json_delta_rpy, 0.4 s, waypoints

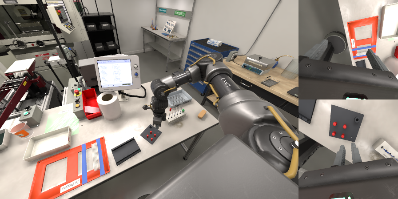R 438 -294 115, 0 0 -100, 73 -68 0, 18. L 421 402 348, 1 -1 -100, 87 -50 1, 110. Base. Camera 121 -43 721, 62 -37 -69, -51 -86 0

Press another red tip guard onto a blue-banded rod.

{"right": {"position": {"x": -9.0, "y": 21.1, "z": -44.9}, "rotation": {"roll": 0.0, "pitch": -0.1, "yaw": -0.2}, "grip": 0.22}, "left": {"position": {"x": -0.3, "y": 0.4, "z": 0.0}}, "base": {"forward": -0.2, "left": -0.1, "turn_left": 0.0}}
